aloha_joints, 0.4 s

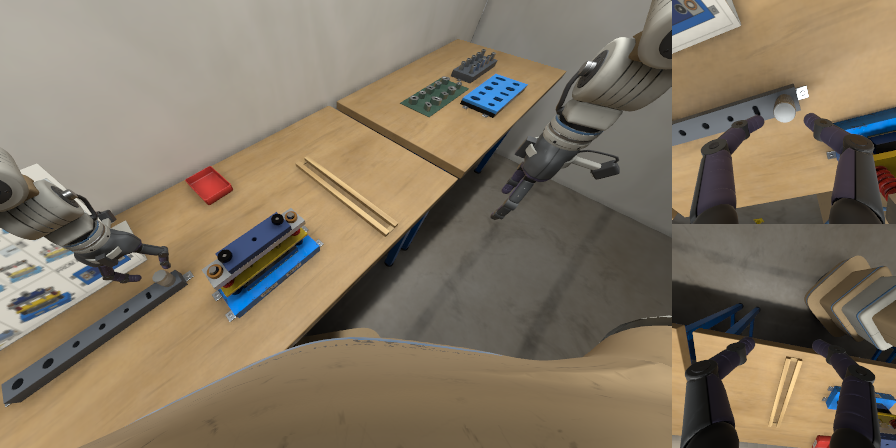R joints 136 58 -130 117 -80 19 7, 330 -399 235, 0 0 -100, -71 71 0, 68, tips 0 -43 146, 0 42 147. L joints 107 55 -127 108 -65 2 -109, 350 388 100, 0 0 -100, 35 -94 0, 46, tips 0 32 146, 0 -31 147. Torso joints 540. Base. Head -9 56. Camera 89 -11 597, 55 -8 -83, -15 -99 0
[1.867, 0.960, -2.209, 1.885, -1.137, 0.031, -1.904, 0.37, 0.000, 0.032, 0.146, 0.000, -0.031, 0.147, 2.369, 1.015, -2.274, 2.037, -1.388, 0.339, 0.127, 0.54, 0.000, -0.043, 0.146, 0.000, 0.042, 0.147, 0.540, 0.000, 0.000, 0.000, -0.152, 0.983]

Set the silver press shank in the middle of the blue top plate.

[1.846, 0.954, -2.211, 1.874, -1.121, 0.020, -1.908, 0.37, 0.000, 0.032, 0.146, 0.000, -0.032, 0.147, 2.369, 1.014, -2.273, 2.037, -1.388, 0.340, 0.127, 0.53, 0.000, -0.043, 0.146, 0.000, 0.042, 0.147, 0.540, 0.000, 0.000, 0.000, -0.153, 0.983]
